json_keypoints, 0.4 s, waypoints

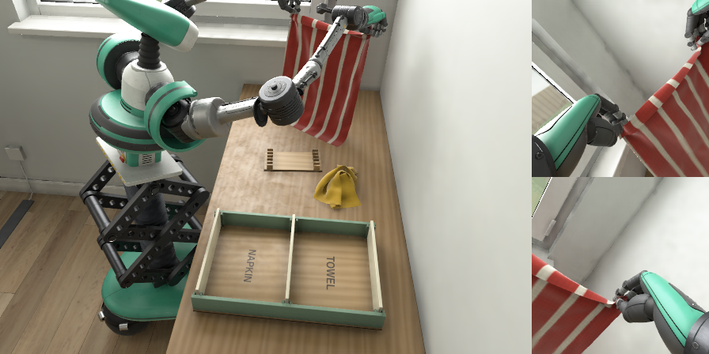R 715 -260 402, 48 14 -87, 83 24 50, 0, tips 16 53 119, 24 58 126, 3 52 124, -12 51 122, -27 53 110. L 619 10 404, 44 -2 -90, -90 4 -44, 0, tips 12 -53 119, 24 -54 125, 3 -60 126, -13 -52 122, -28 -53 109. Base. Camera -324 -1186 975, 43 62 -66, 82 -57 0
{"right": {"points": [657.4, -277.2, 506.3, 706.4, -262.7, 397.3, 723.1, -258.0, 407.2], "thumb": [16.4, 53.0, 119.5], "index": [23.9, 58.3, 125.8], "middle": [3.2, 52.5, 123.9], "ring": [-12.3, 51.1, 121.8], "little": [-27.2, 53.0, 109.5]}, "left": {"points": [565.9, 12.7, 511.5, 609.9, 10.3, 399.4, 627.8, 9.5, 408.3], "thumb": [12.4, -53.0, 118.8], "index": [24.2, -54.4, 124.9], "middle": [3.3, -59.9, 125.9], "ring": [-12.5, -51.6, 121.7], "little": [-27.6, -53.5, 109.1]}, "base": [0.0, 0.0, 0.000]}

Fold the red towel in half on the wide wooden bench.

{"right": {"points": [677.9, -269.9, 481.8, 728.4, -255.1, 373.5, 745.0, -250.3, 383.8], "thumb": [20.3, 77.6, 103.5], "index": [19.3, 34.9, 114.6], "middle": [4.3, 44.9, 119.9], "ring": [-12.3, 51.6, 121.8], "little": [-27.9, 53.6, 109.5]}, "left": {"points": [585.5, 22.0, 485.1, 634.5, 20.7, 375.1, 652.0, 20.1, 384.7], "thumb": [19.6, -76.8, 103.1], "index": [19.6, -36.1, 115.3], "middle": [4.6, -46.9, 119.9]}, "base": [0.0, 0.1, 0.000]}
